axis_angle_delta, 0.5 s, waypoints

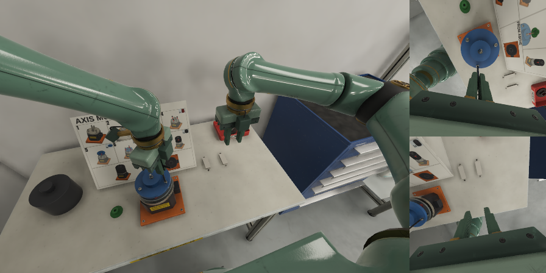R 416 -214 263, 0 0 -100, -3 -100 0, 30. L 396 17 237, 0 0 -100, 82 -57 0, 4. Base. Camera 120 -25 627, 66 -21 -72, -31 -95 0

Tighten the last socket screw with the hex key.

right position: 0.0 0.0 0.0
left position: -0.1 0.0 -0.4; rotation: 0.00 0.00 -1.00 16.5; gripper: 0.0
base: 0.0 0.0 0.0
